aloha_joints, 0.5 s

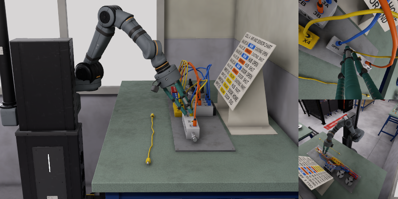R joints 76 45 20 111 23 25 -142, -95 -589 939, -9 -51 -86, -14 -84 52, 28. Torso joints 684. Base. Camera -1587 -400 1444, 96 -2 -29, -2 -100 -1
[1.322, 0.779, 0.356, 1.935, 0.397, 0.438, -2.476, 0.22, 0.684, 0.000, 0.000, 0.000]

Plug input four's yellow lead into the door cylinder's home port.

[1.326, 0.824, 0.227, 2.015, 0.311, 0.563, -2.448, 0.22, 0.684, 0.000, 0.000, 0.000]
